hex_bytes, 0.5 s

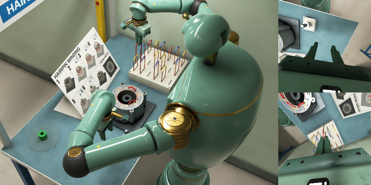R 17 1031 1264, 0 100 1, -70 0 71, 2. L -115 1112 770, 1 100 0, -49 0 -87, 44. Base. Camera 1334, 1 74 67, 100 -2 0

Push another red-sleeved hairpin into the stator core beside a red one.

DCD61E81F7F97FAA2EFEE80080080080080080099C800800800
